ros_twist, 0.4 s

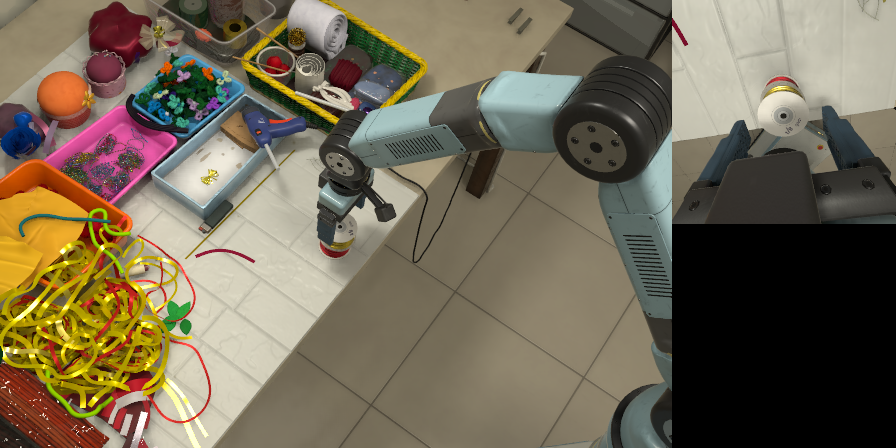R 613 456 100, 0 0 -100, 71 -70 0, 82. Camera -141 677 1450, 48 -13 -87, -15 -99 7

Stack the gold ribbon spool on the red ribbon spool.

twist: {linear: {x: 0.001, y: 0.002, z: 0.075}, angular: {x: 0.00, y: 0.00, z: 0.00}}
gripper: {position: 0.082}
